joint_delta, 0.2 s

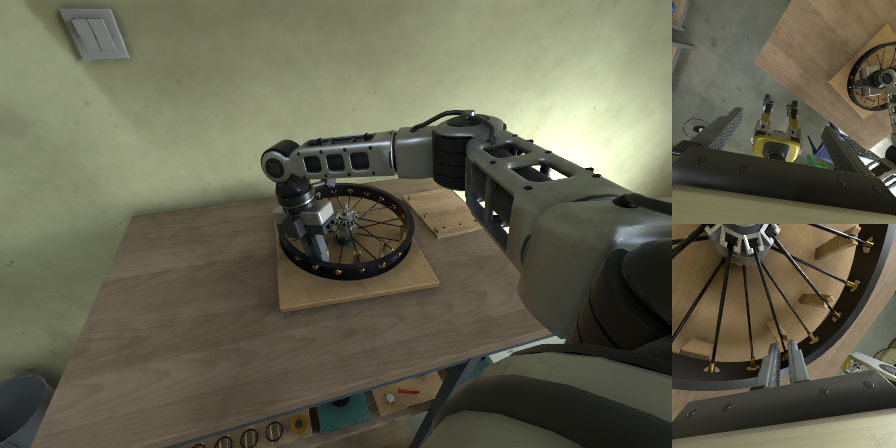R joints 81 44 -95 76 91 -95 100, 457 -296 77, -31 -9 -95, -87 -37 32, 12. L joints 135 12 -91 64 -52 115 -119, 400 48 510, 0 0 -100, 0 -100 0, 110. Torso joints 485. Base. Head -39 39. Camera 106 -54 510, 60 -49 -63, -63 -77 0

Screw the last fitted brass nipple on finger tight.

R491375472303526373456488 L500500500500501500501500 B500500500 E501500
